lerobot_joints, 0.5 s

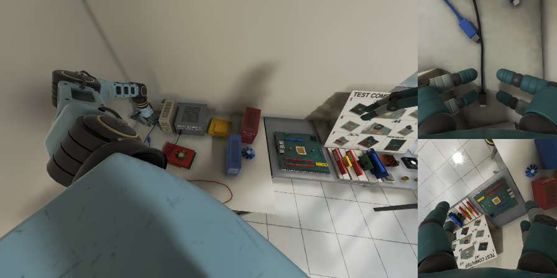R joints 94 27 -66 69 -96 115 131, 554 -173 426, 0 0 -100, 0 100 0, 112, tips 19 -66 131, 19 66 131, -19 66 131, -19 -66 131. L joints 28 82 -70 59 106 -61 -100, 267 639 37, -17 -6 -98, -34 94 0, 23, tips 19 19 108, 19 -20 108, -19 -21 108, -19 21 108. Torso joints 803. Base. Head 40 58. Camera 107 47 689, 40 34 -85, 64 -77 0
{"right_j1.pos": 94.2, "right_j2.pos": 26.8, "right_j3.pos": -66.4, "right_j4.pos": 68.7, "right_j5.pos": -96.1, "right_j6.pos": 115.0, "right_j7.pos": 131.3, "right_grip.pos": 100, "right_thumb_x.pos": 18.6, "right_thumb_y.pos": -65.8, "right_thumb_z.pos": 131.2, "right_index_x.pos": 18.6, "right_index_y.pos": 65.7, "right_index_z.pos": 131.2, "right_middle_x.pos": -18.6, "right_middle_y.pos": 65.7, "right_middle_z.pos": 131.2, "right_ring_x.pos": -18.6, "right_ring_y.pos": -65.7, "right_ring_z.pos": 131.2, "left_j1.pos": 27.9, "left_j2.pos": 82.3, "left_j3.pos": -70.1, "left_j4.pos": 59.1, "left_j5.pos": 105.9, "left_j6.pos": -60.9, "left_j7.pos": -100.4, "left_grip.pos": 21, "left_thumb_x.pos": 18.6, "left_thumb_y.pos": 19.0, "left_thumb_z.pos": 108.2, "left_index_x.pos": 18.6, "left_index_y.pos": -20.3, "left_index_z.pos": 108.3, "left_middle_x.pos": -18.6, "left_middle_y.pos": -20.9, "left_middle_z.pos": 108.3, "left_ring_x.pos": -18.6, "left_ring_y.pos": 20.7, "left_ring_z.pos": 108.1, "t1.pos": 803.3, "forward.pos": 0.0, "left.pos": 0.0, "turn_left.pos": 0.0, "pan.pos": 40.0, "tilt.pos": 58.0}

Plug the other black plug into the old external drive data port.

{"right_j1.pos": 94.2, "right_j2.pos": 26.8, "right_j3.pos": -66.4, "right_j4.pos": 68.7, "right_j5.pos": -96.1, "right_j6.pos": 115.0, "right_j7.pos": 131.3, "right_grip.pos": 100, "right_thumb_x.pos": 18.6, "right_thumb_y.pos": -65.8, "right_thumb_z.pos": 131.2, "right_index_x.pos": 18.6, "right_index_y.pos": 65.7, "right_index_z.pos": 131.2, "right_middle_x.pos": -18.6, "right_middle_y.pos": 65.7, "right_middle_z.pos": 131.2, "right_ring_x.pos": -18.6, "right_ring_y.pos": -65.7, "right_ring_z.pos": 131.2, "left_j1.pos": 27.5, "left_j2.pos": 81.2, "left_j3.pos": -70.3, "left_j4.pos": 58.5, "left_j5.pos": 105.4, "left_j6.pos": -59.7, "left_j7.pos": -99.9, "left_grip.pos": 21, "left_thumb_x.pos": 18.6, "left_thumb_y.pos": 19.8, "left_thumb_z.pos": 109.1, "left_index_x.pos": 18.6, "left_index_y.pos": -19.9, "left_index_z.pos": 109.2, "left_middle_x.pos": -18.6, "left_middle_y.pos": -19.7, "left_middle_z.pos": 109.3, "left_ring_x.pos": -18.6, "left_ring_y.pos": 19.4, "left_ring_z.pos": 109.0, "t1.pos": 803.3, "forward.pos": 0.0, "left.pos": 0.0, "turn_left.pos": 0.0, "pan.pos": 40.0, "tilt.pos": 58.0}
